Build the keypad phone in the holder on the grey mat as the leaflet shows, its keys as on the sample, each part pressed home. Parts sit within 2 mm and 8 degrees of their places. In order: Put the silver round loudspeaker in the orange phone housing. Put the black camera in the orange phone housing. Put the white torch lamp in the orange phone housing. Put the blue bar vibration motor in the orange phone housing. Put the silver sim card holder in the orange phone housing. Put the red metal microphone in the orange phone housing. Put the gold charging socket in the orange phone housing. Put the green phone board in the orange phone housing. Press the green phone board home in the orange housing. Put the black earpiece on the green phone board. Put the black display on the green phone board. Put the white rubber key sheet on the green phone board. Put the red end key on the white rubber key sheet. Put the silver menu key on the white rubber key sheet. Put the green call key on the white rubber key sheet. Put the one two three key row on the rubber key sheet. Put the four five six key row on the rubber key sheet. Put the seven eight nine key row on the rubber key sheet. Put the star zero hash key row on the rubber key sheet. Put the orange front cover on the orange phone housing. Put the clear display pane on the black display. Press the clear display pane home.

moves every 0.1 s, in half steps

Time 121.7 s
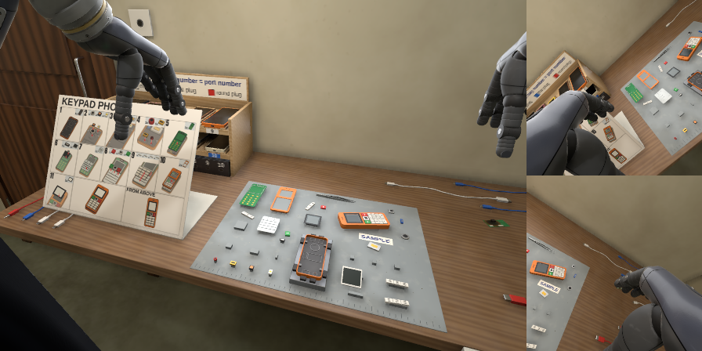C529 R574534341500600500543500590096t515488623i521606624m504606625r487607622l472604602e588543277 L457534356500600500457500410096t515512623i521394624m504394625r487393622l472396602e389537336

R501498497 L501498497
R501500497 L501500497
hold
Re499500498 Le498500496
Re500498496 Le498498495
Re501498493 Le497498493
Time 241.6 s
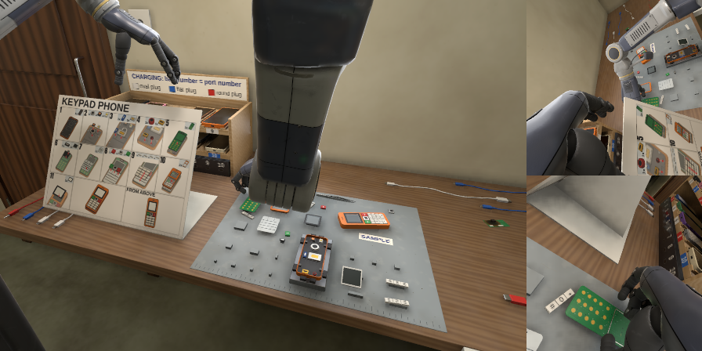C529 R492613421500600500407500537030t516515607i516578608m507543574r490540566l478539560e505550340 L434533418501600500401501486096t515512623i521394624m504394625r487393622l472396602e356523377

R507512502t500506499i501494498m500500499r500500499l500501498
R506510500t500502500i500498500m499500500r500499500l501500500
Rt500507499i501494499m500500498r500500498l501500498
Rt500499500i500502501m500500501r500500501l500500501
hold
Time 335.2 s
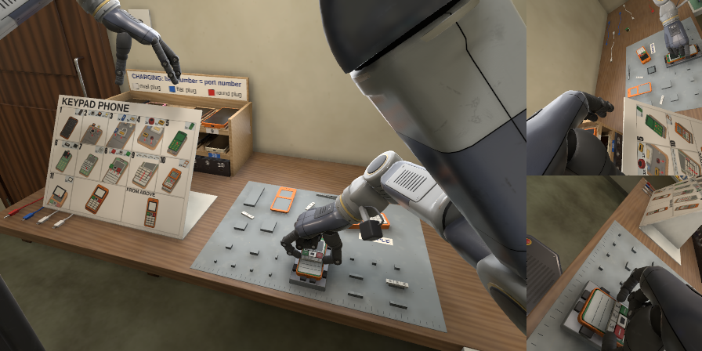C529 R522611360500600500404500529027t515518607i517575608m506545565r490541558l478541552e551539283 L434533418501600499401501486096t515512623i521394624m504394625r487393622l472396602e356523378

R500480497t501500500i500501500m500499504r500500503l500498502
R501466499m500500506r500500504l501498503
R500474500i499501500m500500506r500499503l501498503
Rm500500505r500500502l500500505
Rm500499504r500500502l500500504
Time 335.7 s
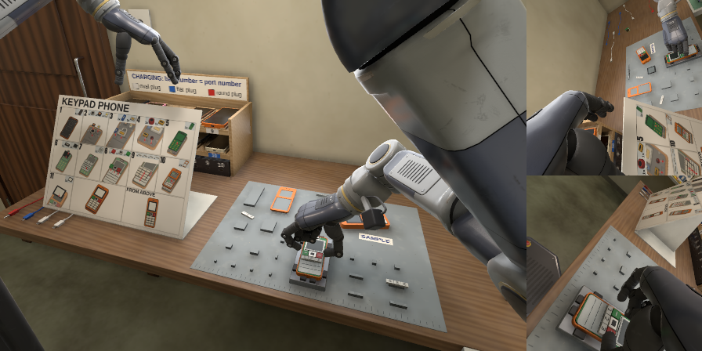C529 R522606360500600500404500529027t516518607i516576607m506544572r490541562l479539557e552538282 L434533418501600500401501486096t515512623i521394624m504394625r487393622l472396602e356523378

Rr500500502
R503498497t500499500i500501500r500500502
R517490493r500500502
R539484487r500500502
R566484479r500500502
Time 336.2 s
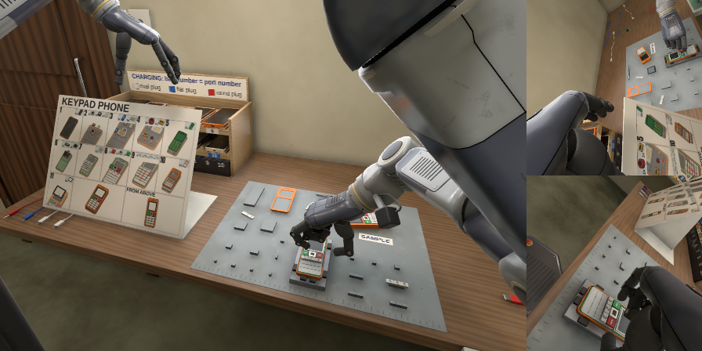C529 R528604359500600500404500528028t516517607i516577607m506543574r490541565l479539559e553537280 L434533418501600500401501486096t515512623i521394624m504394625r487393622l472396602e356523378

R587490471e519474486
R594496470e520476490
R594504473500502500500e519482497
R591512473
R587520474
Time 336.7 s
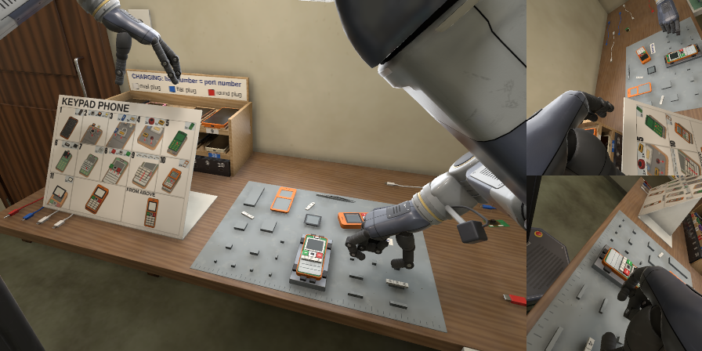C529 R554605351500600500404500530028t516517607i516577607m506543574r490541566l479539559e558531278 L434533418501600500401501486096t515512623i521394624m504394625r487393622l472396602e356523378

R566528479
R543530486
R519524491
R503516497
R499508499
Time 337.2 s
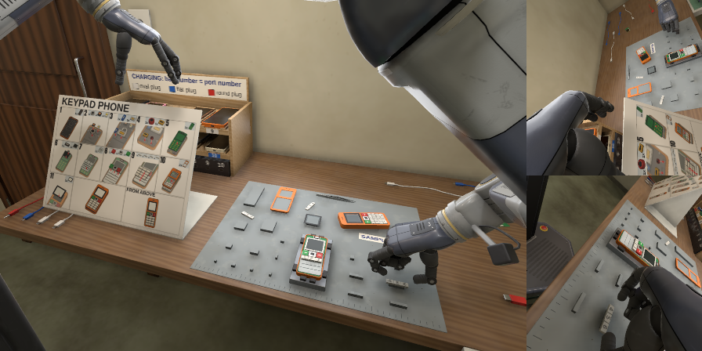C529 R562612349500600500404500529028t516517607i516577607m506543574r490541566l479539559e559531281 L434533418501600500401501486096t515512623i521394624m504394625r487393622l472396602e356523378

hold
hold
R497506500
R496514498
R496514498
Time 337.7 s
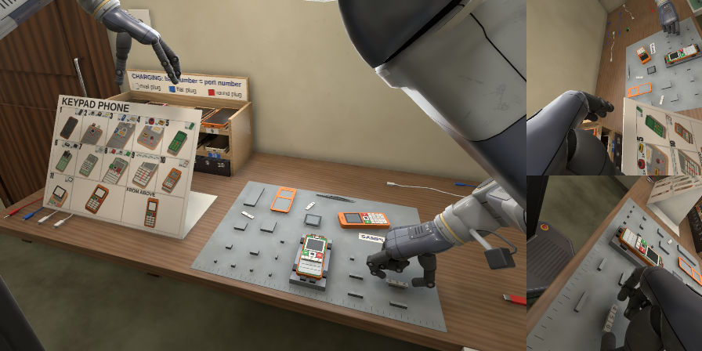C529 R562614349500600500404500529028t516517607i516577607m506543574r490541566l479539559e558532282 L434533418501600500401501486096t515512623i521394624m504394625r487393622l472396602e356523378

R497510500
hold
R499500499
hold
hold
hold
R499500499
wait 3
Rt500505500i500495500
hold
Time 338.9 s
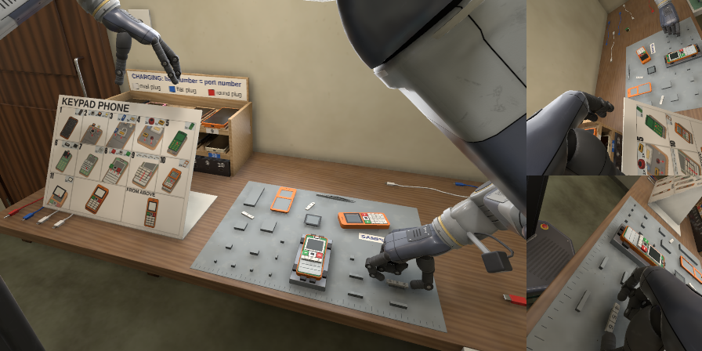C529 R562615349500600500404500529027t516518607i516576607m506543574r490541566l479539559e558533282 L434533418501600500401501486096t515512623i521394624m504394625r487393622l472396602e356523378

Rt500505500
Ri501495500
Ri501495500
Rt500499499i500498499
Rt500502498i500497498m500500497r500500497l500500498
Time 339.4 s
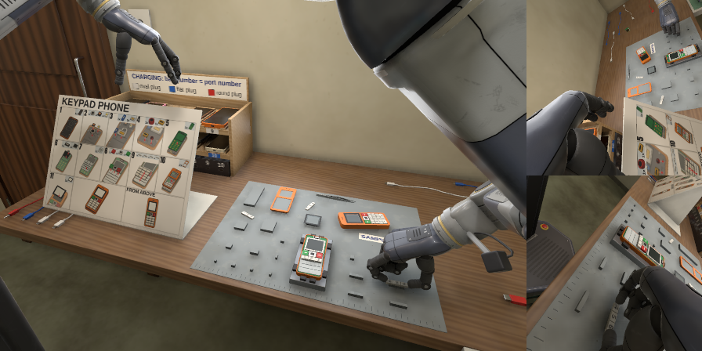C529 R562615349500600500404500529022t516520607i517571608m506543574r490541566l479539559e558533282 L434533418501600500401501486096t515512623i521394624m504394625r487393622l472396602e356523378

Rl501500497
Rt501505499i501495499m500500497
Rt500504499m500500497r500500497l501501497
Rm500500497
Rm500500497r500500497l500500498
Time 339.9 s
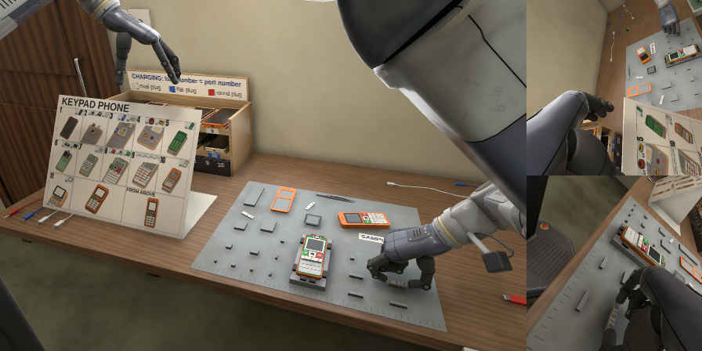C529 R562615349500600500404500529021t517521607i517571608m506543569r490541561l479540555e558533282 L434533418501600500401501486096t515512623i521394624m504394625r487393622l472396602e356523378

Rm500500497r500500497l500500498
R499496499
R499488499m500501497r499501498l500501499
R494474500
R483460502
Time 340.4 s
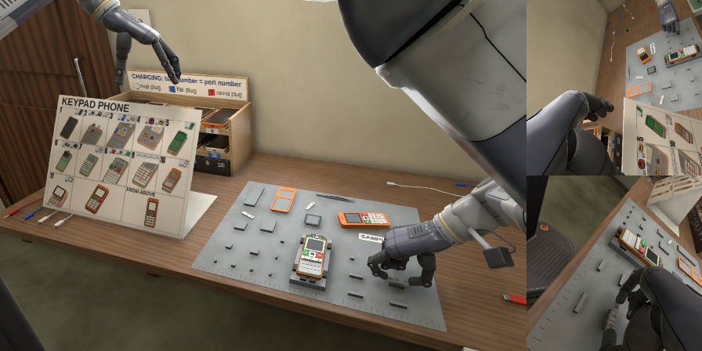C529 R561612349500600500404500529022t517521607i517571608m506544565r490541558l479540553e558532281 L434533418501600500401501486096t515512623i521394624m504394625r487393622l472396602e356523378

R458456507
R430458514
R411466520e491502490
R402478522
R401490521
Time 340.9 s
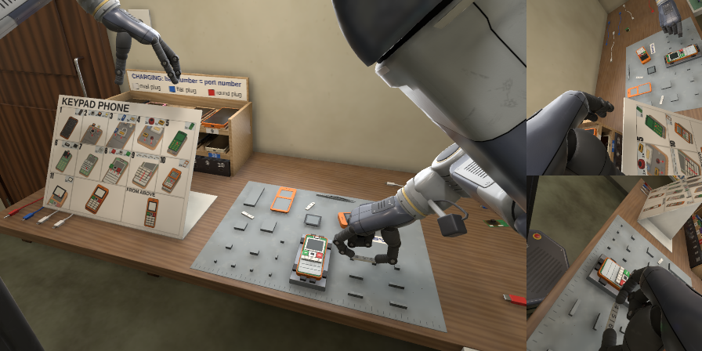C529 R542602354500600500404500529022t517521607i517571608m506544565r490541558l478541553e556532277 L434533417501600500401501486096t515512623i521394624m504394625r487393622l472396602e356523378

R400500519
R411510517
R434520513500498500500
R460524506
R483520502e498506507
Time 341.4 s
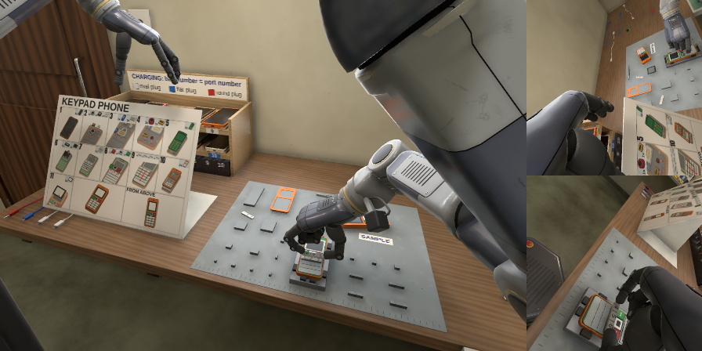C529 R522606358501600500404501529022t517521607i517571608m506544565r490541558l478541553e551538280 L434533418501600500401501486096t515512623i521394624m504394625r487393622l472396602e356523378

R496512498
hold
hold
hold
R499504496
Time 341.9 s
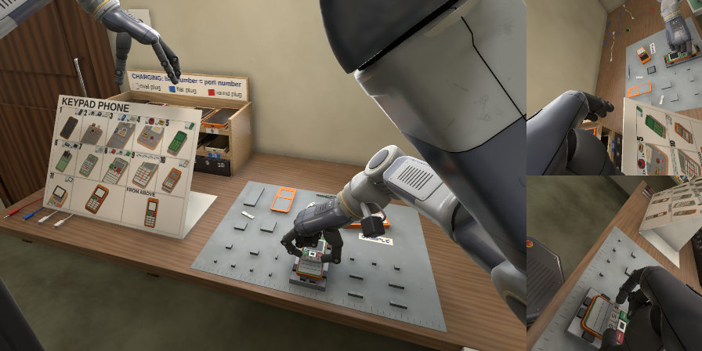C529 R521608358500600500404500529022t517521607i517571608m506544565r490541558l478541553e551538280 L434533418501600500401501486096t515512623i521394624m504394625r487393622l472396602e356523378

R499508496
R499508496
R500504497
hold
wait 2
R500502500
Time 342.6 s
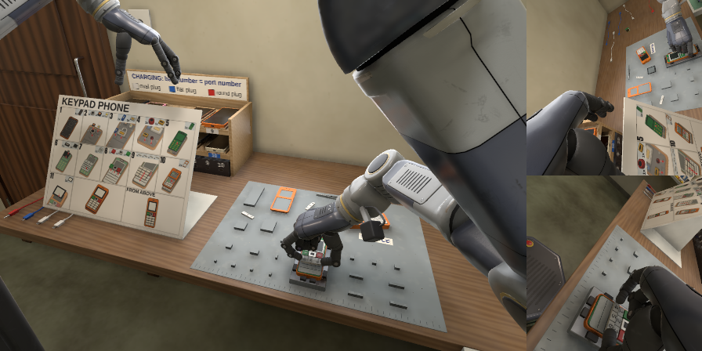C529 R521609357500600500404500529022t517521607i517571608m506544565r490541558l478541553e551538280 L434533418501600500401501486096t515512623i521394624m504394625r487393622l472396602e356523378

R499506501
R499508501
R499506499t500502499i501496498r500501499l500501499
Rt500501500i500499500l500500499
Rt500499500i500501500r500499500l500499500
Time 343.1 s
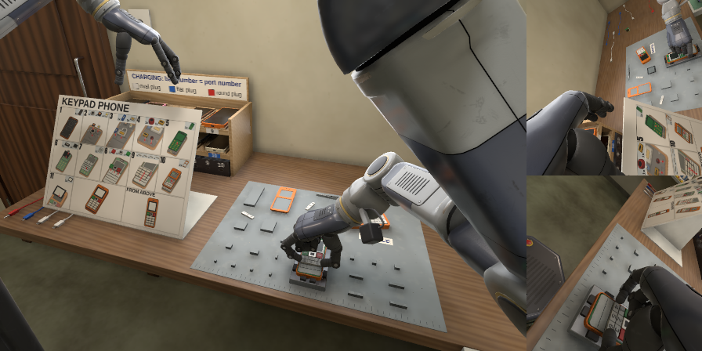C529 R521610358500600500404500529022t517521607i517571608m506544565r490542557l478541552e551539280 L434533417501600500401501486096t515512623i521394624m504394625r487393622l472396602e356523378

Rt499498500i499503501r500499501l500499501
Rt499497500
hold
R500496497i500501500
R500480497i500501500m500499504r500500502l501500502
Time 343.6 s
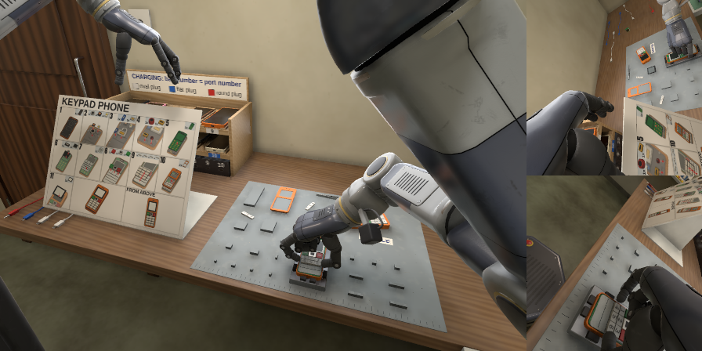C529 R521611358500600500404500529026t516518607i516574608m506544565r490541558l478540553e551539280 L434533418501600500401501486096t515512623i521394624m504394625r487393622l472396602e356523378

R500466497t500501500i500501499m500500506r500500504l500500503
R499474499m500499507
R499490499m500500505r500500504l500500503
Rm500500504r500500502
Rr500500502
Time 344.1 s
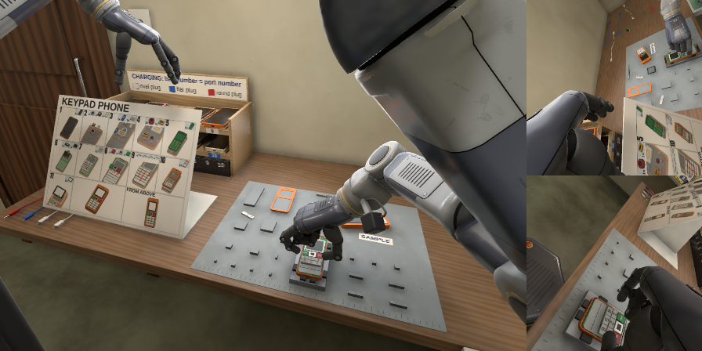C529 R521606358500600500404500529026t516519607i516575608m506544573r490541564l478540557e552538279 L434533418501600500401501486096t515512623i521394624m504394625r487393622l472396602e356523378

Rr500500502l501500501
Rl501500501e483514499
Re460530498
Rr500499501l500499501e448536498
Re448536501
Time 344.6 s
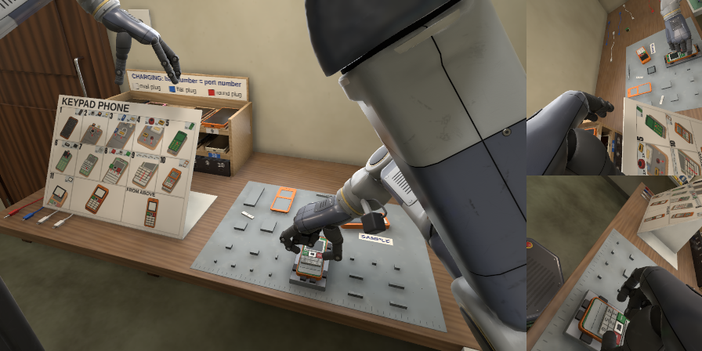C529 R521606358500600500404500529026t516519607i516575608m506544574r490540566l479539559e544543278 L434533418501600500401501486096t515512623i521394624m504394625r487393622l472396602e356523378

R501496504500508500500t500499500i500501500e453530501
R502488517500524500500e463520498
R505482533500542500500
R508484549500554500500
R509490561500558500500
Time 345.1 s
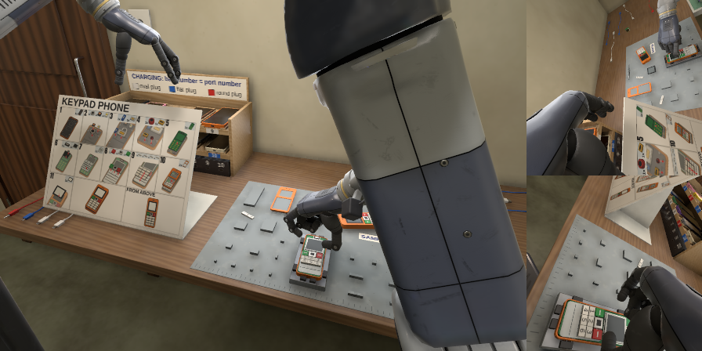C529 R523603367500600500420500559027t516518607i516576608m506544574r490540566l478539559e533549278 L434533417501600500401501486096t515512623i521394624m504394625r487393622l472396602e356523378

R509496567500560500500
R511498567501562499500
R513498566501562499500
R509498564501560499500
R509500564501560499500
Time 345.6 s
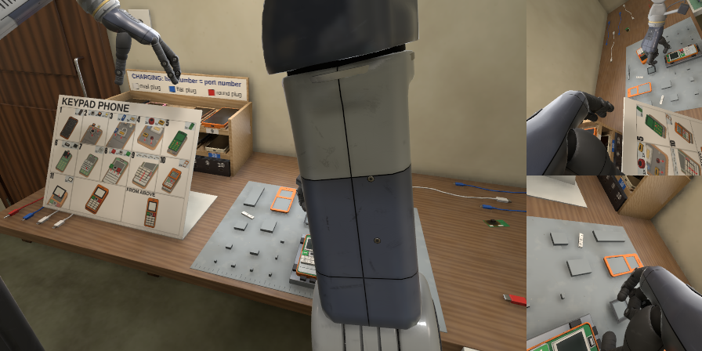C529 R526603385499600500466500594027t516518607i516576608m506544574r490540566l478539559e520556286 L434533418501600500401501486096t515512623i521394624m504394625r487393622l472396602e356523378

R509500564501560499500
R510502566501560499500
R510506566500562497500
R510510566499562499500
R510514566500560497500
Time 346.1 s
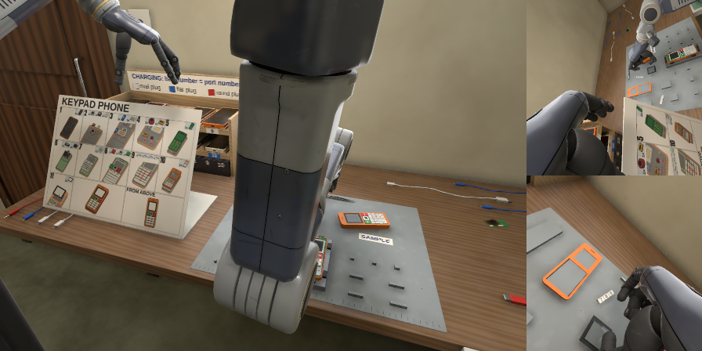C529 R529604404499600500523501597027t516518607i516576608m506544574r490540566l478539559e499559304 L434533418501600500401501486096t515512623i521394624m504394625r487393622l472396602e356523378

R510520563500560497500
R507524553501558499500
R504526534501550499500
R502524517500536497500e461478543
R501520504
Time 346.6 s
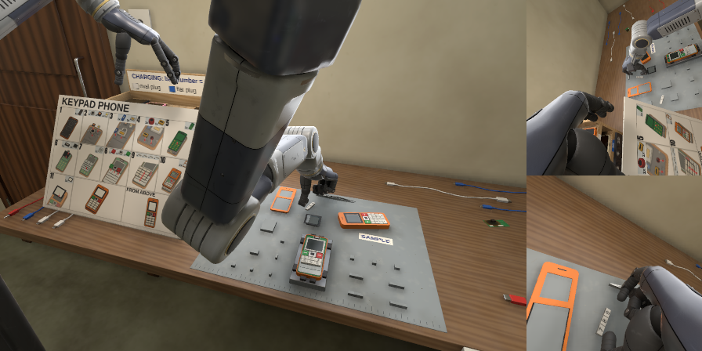C529 R530611415499600500563500578027t516518607i516576608m506544574r490540566l478539559e482553322 L434533418501600500401501486096t515512623i521394624m504394625r487393622l472396602e356523378

R500514500
R503506497500500500500
hold
hold
R499512496
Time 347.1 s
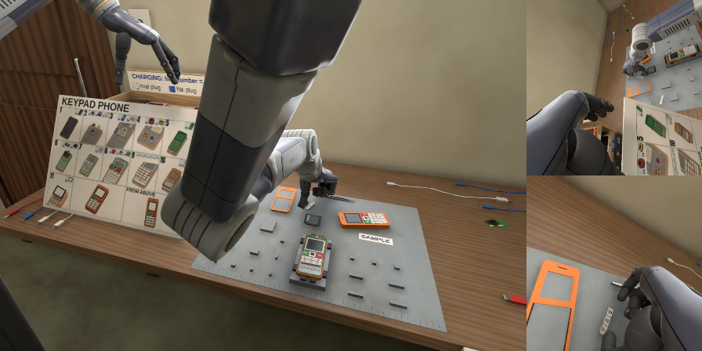C529 R530613415500600500563500578027t516518607i516576608m506544574r490540566l478539559e482553323 L434533418501600500401501486096t515512623i521394624m504394625r487393622l472396602e356523378

R498524494
R500520494
R502512496
hold
hold
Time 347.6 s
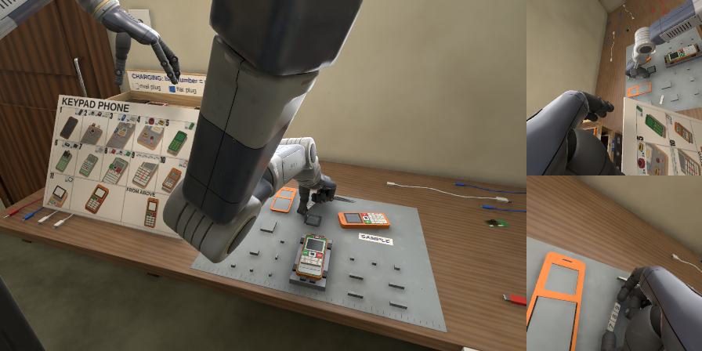C529 R530617414500600500563500578027t516518607i516576608m506544574r490540566l478539559e482553322 L434533418501600500401501486096t515512623i521394624m504394625r487393622l472396602e356523378

hold
hold
hold
R503500497
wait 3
Rt501505499i501495500
hold
Ri500495500
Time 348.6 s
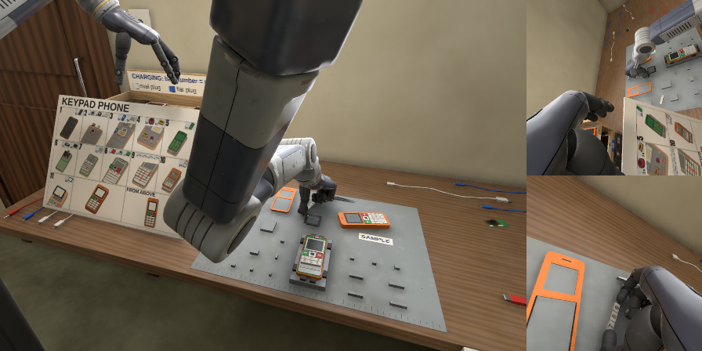C529 R530617414500600500563500578022t517521606i517572608m506544574r490540566l478539559e482553322 L434533418501600500401501486096t515512623i521394624m504394625r487393622l472396602e356523378

Rt500502500i500495500
Rt499498500i499499499
Rt499501500i500497499m500500498r500501498l501500499
Rt500502499m500500497r500500497l501501497
Rt501504499i501496499m500500497
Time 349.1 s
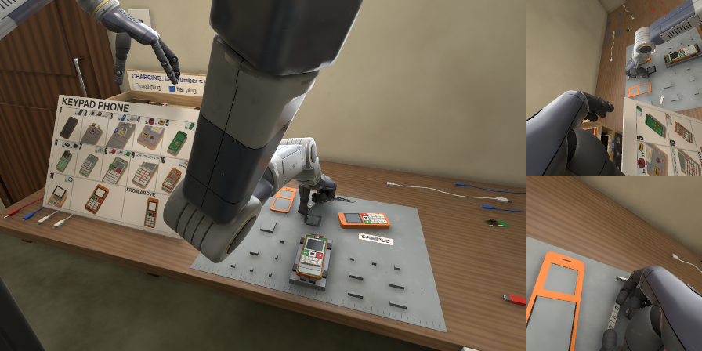C529 R530617414500600500563500578021t516521606i517571607m506544572r490540565l479539558e482553322 L434533418501600500401501486096t515512623i521394624m504394625r487393622l472396602e356523378

Ri501495499m500500497r500500497
Rt500503499m500500497r500500497l500500498
Rm500500497l500500498
R500496497m500500497r500500497l500500498
R499488499
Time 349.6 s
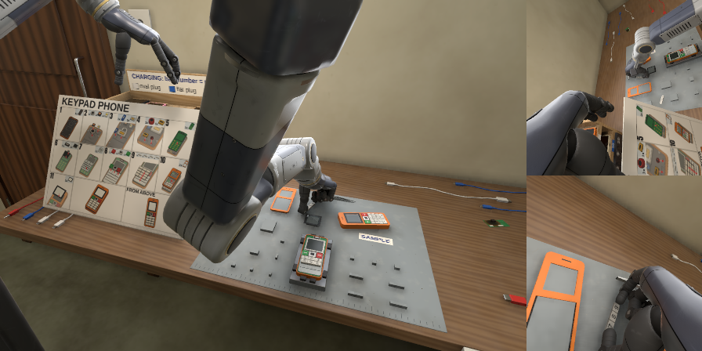C529 R530616414500600500563500578021t517521607i517571608m506544568r490540561l479540554e482553322 L434533418501600500401501486096t515512623i521394624m504394625r487393622l472396602e356523378

R499476496500508500500m500500497r500501498l500501498
R498462486500522500500
R494454460500534500500
R490452431500542500500m500501499r500501499e479502452
R488458411500546500500e484504440
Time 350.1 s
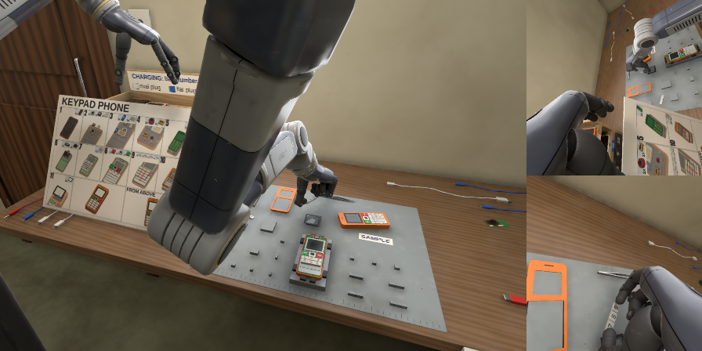C529 R529606406500600500579500561021t517521607i517571608m506544565r490541559l478541553e479554316 L434533418501600499401501486096t515512623i521394624m504394625r487393622l472396602e356523378

R489470403500548500500e487502437
R490480402499550501500
R489486403499550501500e449478460
R488492401497548500500e408452477
R485500398497548500500e390432493
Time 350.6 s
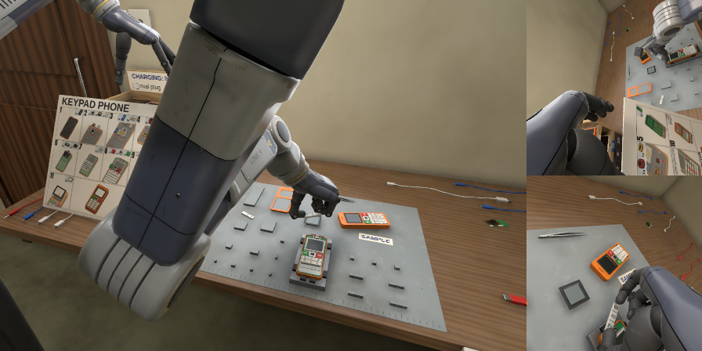C529 R526601380500600501598500520021t517521607i517571608m506545564r490542558l478541553e467549301 L434533418501600499401501486096t515512623i521394624m504394625r487393622l472396602e356523378

R482508395497550500500e395420505
R482514395497550500500e407416516
R487520410499544501500e430426527
R491528436499538501500e457448536
R495528461499528499500e478470535
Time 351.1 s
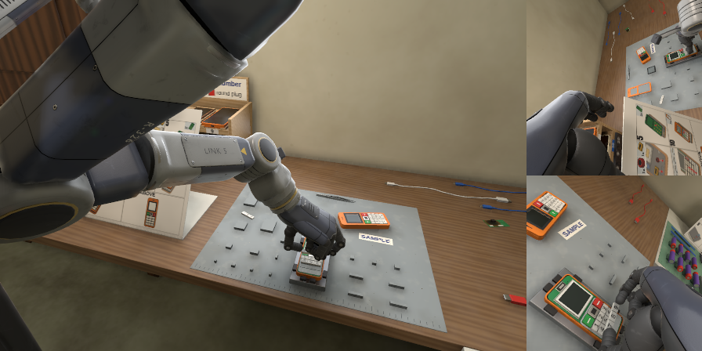C529 R521605356500600501597500477021t517521607i517571608m506545564r490542558l478541553e445529306 L434533418501600500401501486096t515512623i521394624m504394625r487393622l472396602e356523378

R498522483e490486528
R500514494e496494517
Re501498507
hold
hold
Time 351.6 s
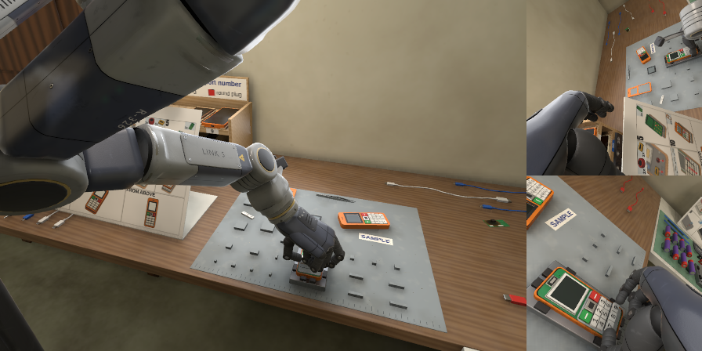C529 R521608354501600500596499472021t517521607i517571608m506545564r490542558l478541553e444527309 L434533418501600500401501486096t515512623i521394624m504394625r487393622l472396602e356523378

hold
R502502496
R500504494e495492512
Re492486521
R500502497
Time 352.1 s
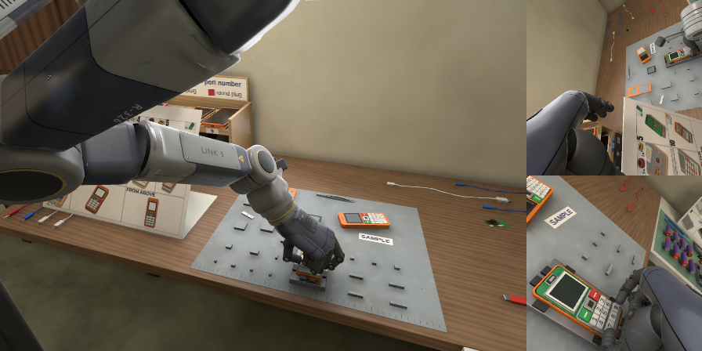C529 R521609354500600500596500472021t517521607i517571608m506545564r490542558l478541553e443526311 L434533418501600500401501486096t515512623i521394624m504394625r487393622l472396602e356523378

hold
R501500499
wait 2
R501504499
R503508500
R503508500
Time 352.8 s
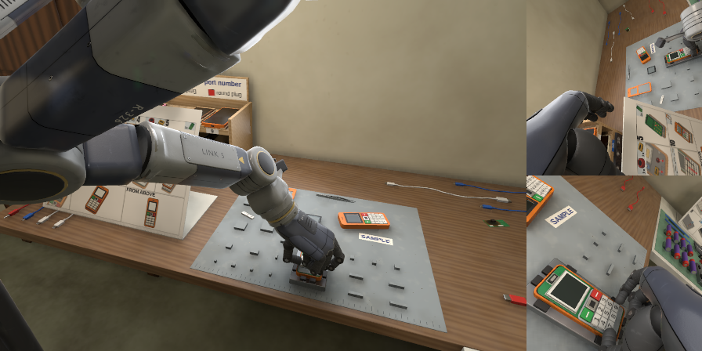C529 R521610354501600500596499472021t517522607i517571608m506545564r490542558l478541553e443526312 L434533418501600500401501486096t515512623i521394624m504394625r487393622l472396602e356523378

R501506499t499502499i500496499r500501499
R500506497t500501500i500498500r500500499
R500506497t500499500i500501500r500499500
Rt500497501i500502500r500499501
Rt500496501i500503500
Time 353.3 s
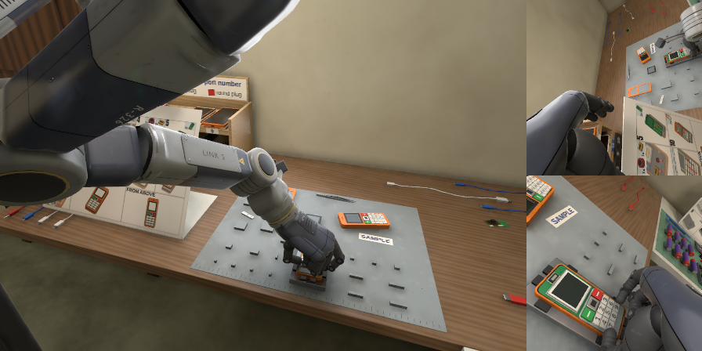C529 R521611354501600500596499472022t517521606i517571608m506545564r490541558l478541552e443526312 L434533418501600500401501486096t515512623i521394624m504394625r487393622l472396602e356523378

hold
R501498499t500499500i500502500m500499502r500500501l500500501
R500480497
R500464497m500499504r500500502l500499502
R500472497m500500505r500499504l501498503
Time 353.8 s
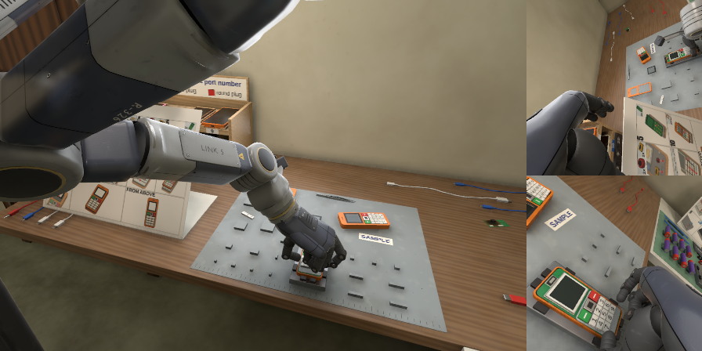C529 R521607354501600500596499472026t517518607i517574608m506544567r490541559l478541554e442525311 L434533418501600500401501486096t515512623i521394624m504394625r487393622l472396602e356523378

Rt499501500m500500506r500499504l500499502
Rm500500505r500500504l500500502
Rr500500502l500500502
Rm500500502r500500502
Ri499500500r500500502l500500502
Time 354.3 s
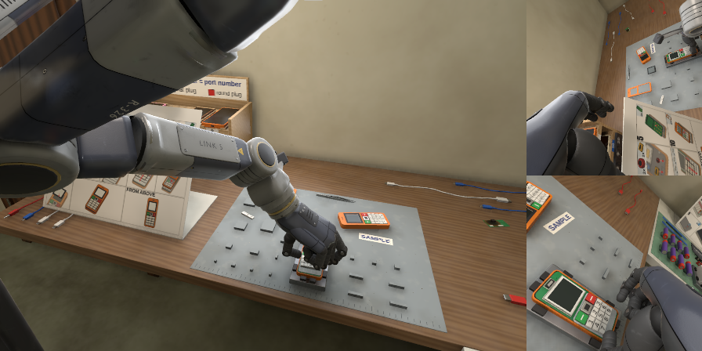C529 R521606354501600500596499472025t516519607i517574608m506544574r490540565l478539557e442524311 L434533418501600500401501486096t515512623i521394624m504394625r487393622l472396602e356523378

R495494507501494501500t501508500i500491500l501500502
R486486520501480501500t501511500i501488500e490482498
R472482541500466500500i501488500e484470506
R461484561500458500500t501508500i501495500e487478501
R454490572500454500500t500497499i500498499e496494493
